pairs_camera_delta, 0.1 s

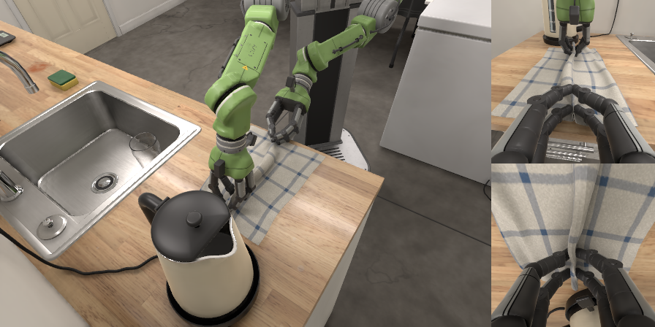R -32 82 716, -2 79 61, 85 33 -40, 0, tips 18 -6 147, 18 9 147, -18 7 149, -18 -8 148. L 82 -74 831, -43 89 -18, -86 -33 40, 0, tips 18 3 147, 18 -6 148, -18 -7 148, -18 8 148. Camera 1511, -9 -67 -74

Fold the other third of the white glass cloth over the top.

R: position x=+1 y=+3 z=+5 rotation rx=+0.1 ry=+0.0 rz=+0.0 grip=+1 thumb thumb_x=+0 thumb_y=+28 thumb_z=-18 index index_x=+0 index_y=-39 index_z=-27 middle middle_x=+0 middle_y=-42 middle_z=-31 ring ring_x=+0 ring_y=+42 ring_z=-30 | L: position x=+1 y=+3 z=+3 rotation rx=+0.2 ry=+0.1 rz=-0.1 thumb thumb_x=+0 thumb_y=-28 thumb_z=-18 index index_x=+0 index_y=+42 index_z=-30 middle middle_x=+0 middle_y=+41 middle_z=-29 ring ring_x=+0 ring_y=-42 ring_z=-30
